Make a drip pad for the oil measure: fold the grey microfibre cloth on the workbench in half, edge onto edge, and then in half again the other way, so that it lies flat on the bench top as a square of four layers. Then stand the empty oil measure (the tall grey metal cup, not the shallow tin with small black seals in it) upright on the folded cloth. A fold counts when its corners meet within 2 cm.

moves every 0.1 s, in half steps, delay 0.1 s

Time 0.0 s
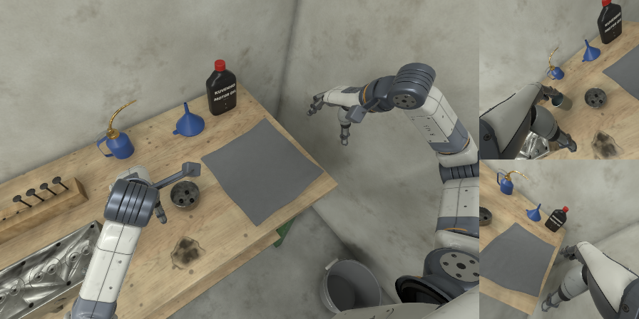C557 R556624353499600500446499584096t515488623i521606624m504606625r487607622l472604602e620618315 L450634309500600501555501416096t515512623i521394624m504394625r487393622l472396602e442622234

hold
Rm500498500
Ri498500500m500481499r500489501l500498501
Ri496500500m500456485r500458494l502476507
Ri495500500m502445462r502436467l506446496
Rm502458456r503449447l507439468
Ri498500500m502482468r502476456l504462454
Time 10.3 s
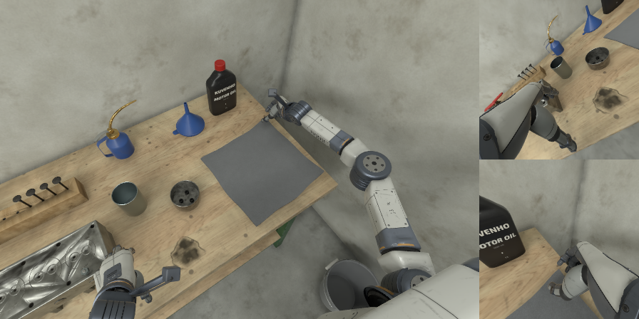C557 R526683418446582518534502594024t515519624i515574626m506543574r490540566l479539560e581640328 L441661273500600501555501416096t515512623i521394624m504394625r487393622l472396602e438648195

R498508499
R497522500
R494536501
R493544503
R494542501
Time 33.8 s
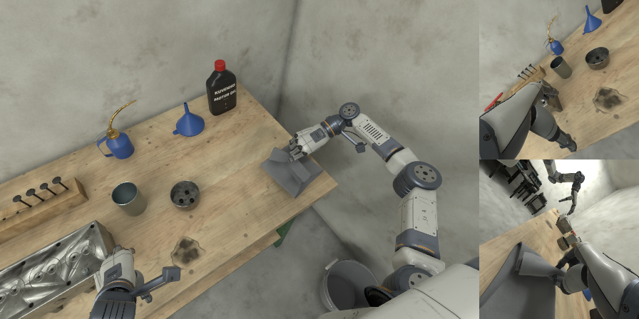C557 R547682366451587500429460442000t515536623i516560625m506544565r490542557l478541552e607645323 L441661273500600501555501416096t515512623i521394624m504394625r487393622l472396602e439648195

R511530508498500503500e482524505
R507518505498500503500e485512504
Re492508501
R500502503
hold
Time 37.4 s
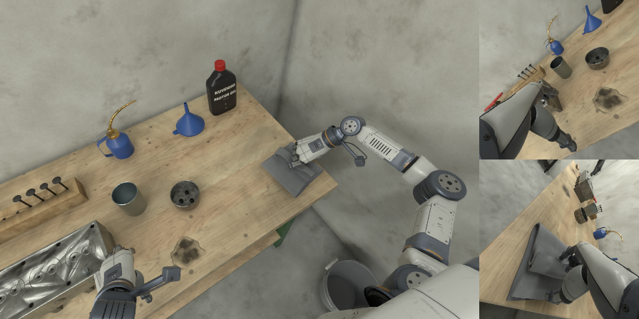C557 R555689369487595528409500458049t515503625i515591626m506544574r490540566l479539559e621642315 L441661273500600501555501416096t515512623i521394624m504394625r487393622l472396602e439648195

R532500527
R535500530
R537498531
R539498532
R539494532498502499500
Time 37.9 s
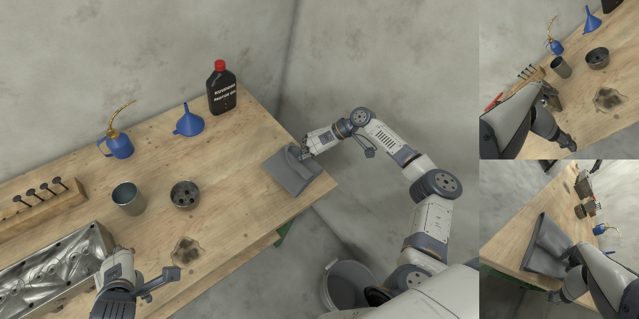C557 R565689377487595528409500458049t515503625i515591626m506544574r490540566l479539559e618642317 L441661273500600501555501416096t515512623i521394624m504394625r487393622l472396602e439648195

R536482528497512498500
R534470521495522497500
R534460514492530497500
R532454510490536498500
R535456510487540501500
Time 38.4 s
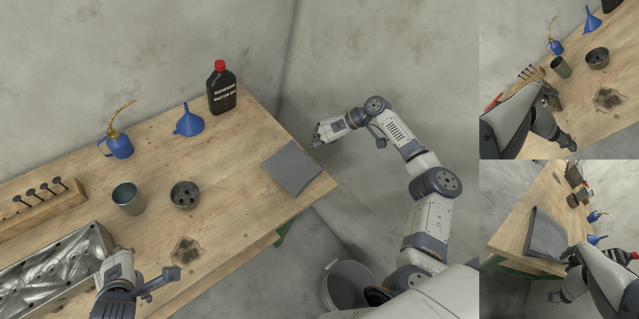C557 R575681382494597524402499479049t515503625i515591626m506544574r490540566l479539559e619640317 L441661273500600501555501416096t515512623i521394624m504394625r487393622l472396602e439648195

R539462510486540502500
R541466512487540505500
R541466512487538505500
R542468510488538504500
R542466510488538504500
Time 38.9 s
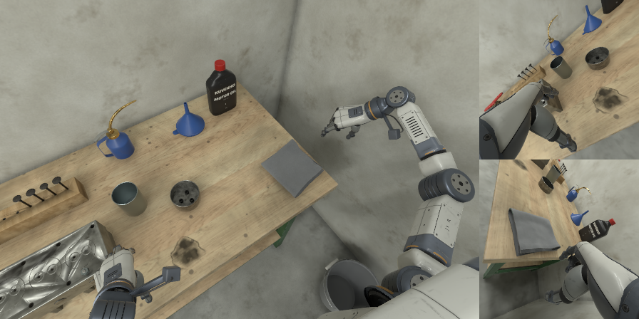C557 R586671384497599513401495516049t515503625i515591626m506544574r490540566l479539559e622637314 L441661273500600501555501416096t515512623i521394624m504394625r487393622l472396602e439648195

R544466511487538505500
R541468512487538505500
R532474510489530502500
R523482506492520501500
R510492502497510500500
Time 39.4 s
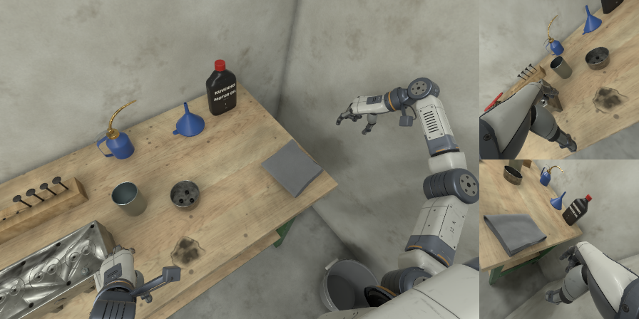C557 R595663386495600503411495545049t515503625i515591626m506544574r490540566l479539559e623635314 L441661273500600501555501416096t515512623i521394624m504394625r487393622l472396602e439648195

R504498501500504500500
hold
hold
L495498514502498497500
L489496534506496492500
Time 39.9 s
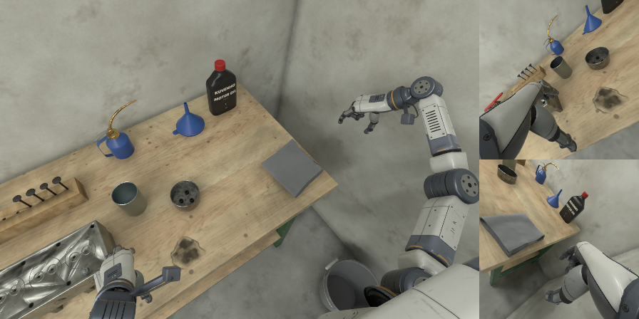C557 R596663386495600503412494546049t515503625i515591626m506544574r490540566l479539559e623635314 L440661274501600502555501417096t515512623i521394624m504394625r487393622l472396602e438648196

L479494561511492488500
L472492581513490485500
L468490595515488482500
L466490601518488481500
L461494600518486481500
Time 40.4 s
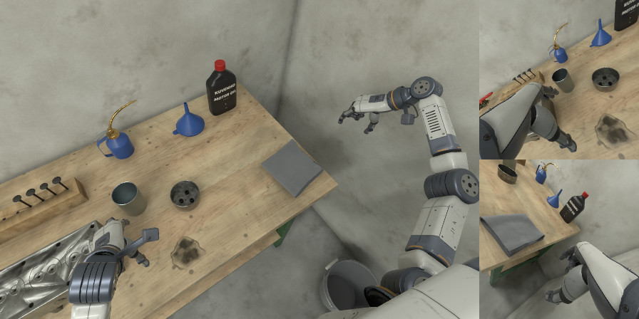C557 R596663386495600503411495546049t515503625i515591626m506544574r490540566l479539559e623635314 L433658296516598514563501422096t515512623i521394624m504394625r487393622l472396602e438653215

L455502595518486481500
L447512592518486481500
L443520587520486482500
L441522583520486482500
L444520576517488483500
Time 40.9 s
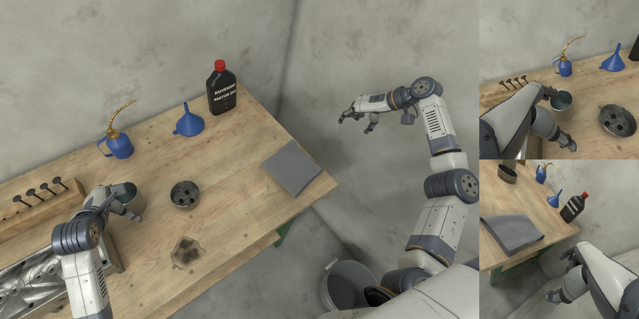C557 R596663386495600503411495546049t515503625i515591626m506544574r490540566l479539559e623635314 L421661322531590532572500430096t515512623i521394624m504394625r487393622l472396602e442653233

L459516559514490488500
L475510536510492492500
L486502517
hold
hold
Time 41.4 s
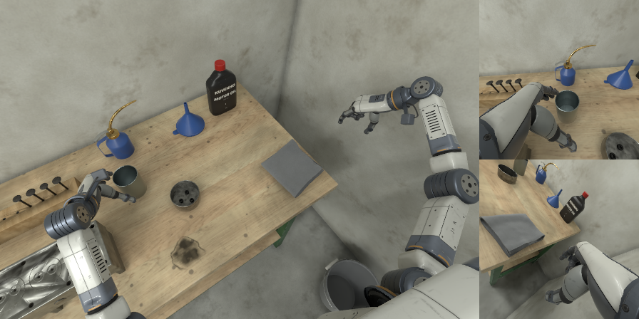C557 R596663386495600503411495546049t515503625i515591626m506544574r490540566l479539559e623635314 L414663331536585540575499434096t515512623i521394624m504394625r487393622l472396602e445651241

hold
hold
L496500512503488500500
L495500528507476497500
L492500546511464495500
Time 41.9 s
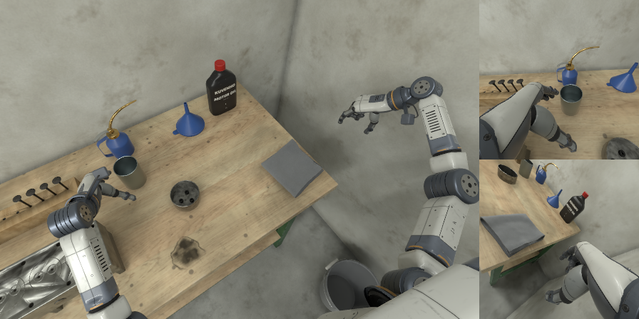C557 R596663386495600503411495546049t515503625i515591626m506544574r490540566l479539559e623635314 L414663334532583545580501441096t515512623i521394624m504394625r487393622l472396602e446652242

L490500556511454495500
L491498562513450495500
L491498562513452495500
L491500547510460497500
L493498534508470499500
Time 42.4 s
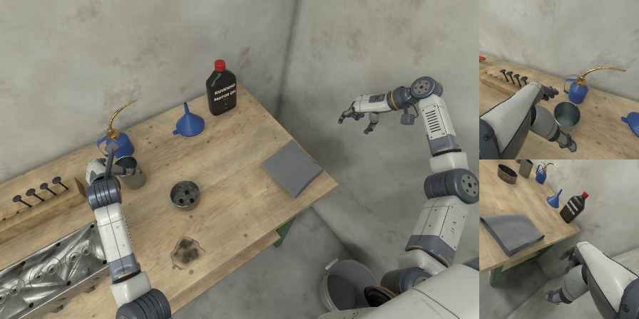C557 R596663386495600503411495546049t515503625i515591626m506544574r490540566l479539559e623635314 L410663350514577563598500478096t515512623i521394624m504394625r487393622l472396602e454649254

L497498518
hold
L500500500500498500500
hold
hold
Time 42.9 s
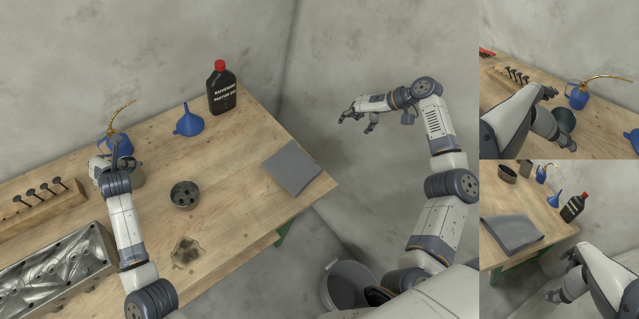C557 R596663386495600503411495546049t515503625i515591626m506544574r490540566l479539559e623635314 L410663352510575565599500485096t515512623i521394624m504394625r487393622l472396602e456648256

L498508506503498500500
L496518512506496499500
L495532514508496499500
L495542511
L498548506
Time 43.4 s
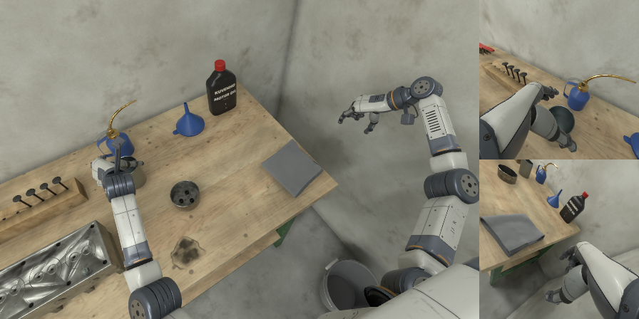C557 R596663386495600503411495546049t515503625i515591626m506544574r490540566l479539559e623635314 L409669355509572569599500488096t515512623i521394624m504394625r487393622l472396602e457650258

L500548503
L500540500
L500528497
L500514500
L500504500
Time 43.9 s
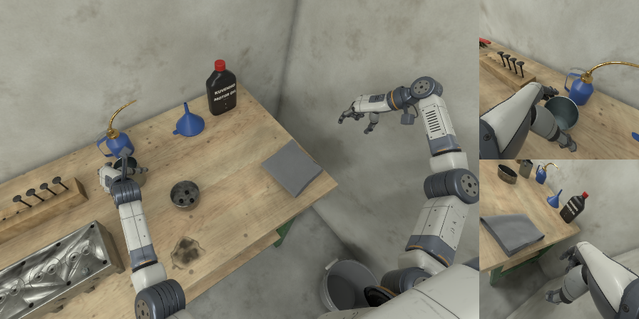C557 R596663386495600503411495546049t515503625i515591626m506544574r490540566l479539559e623635314 L409678355509572569599500488096t515512623i521394624m504394625r487393622l472396602e458654257

hold
hold
Lt500495501i500505501m500506500r500506500l500504502
Lt500489501i500512501m500512500r500512500l500509505
Lt500488501i500514501m500512500r500512500
Lt500487500i500512500m500512500r500512500l501506503
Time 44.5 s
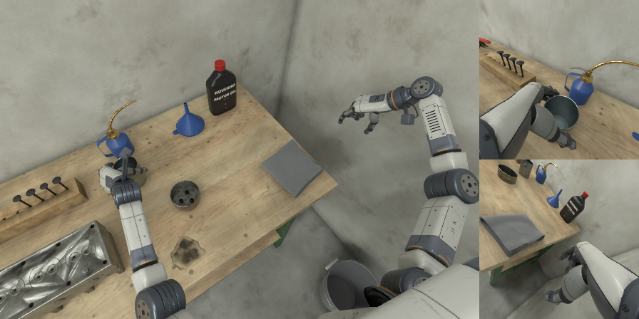C557 R596663386495600503411495546049t515503625i515591626m506544574r490540566l479539559e623635314 L409678355509572569599500488086t515504624i521404626m504402625r488402622l472402605e458654257

Lt500488500i500511500m500512500r500512500l501508503
Lt500492500i500510500m500512500r500512500l501510502
Li500501500m500500499r500503500l500506502
Lt501482500i500504500m500500499r500501500
Lt501471498i500508500m500502499r500498500
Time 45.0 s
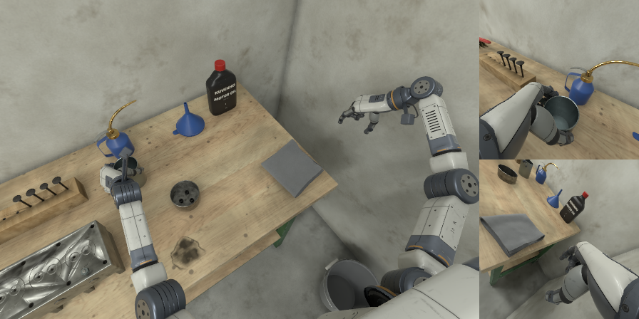C557 R596663386495600503411495546049t515503625i515591626m506544574r490540566l479539559e623635314 L409678355509572569599500488071t515498624i521413626m504411625r487415622l473413609e458654257

Lt501472498i500512500m500506500r500503500
Lt500473497i499516499m500510499l500502500
Li499517499m500511499
hold
Lt501473497
hold
L500498500
L500488500
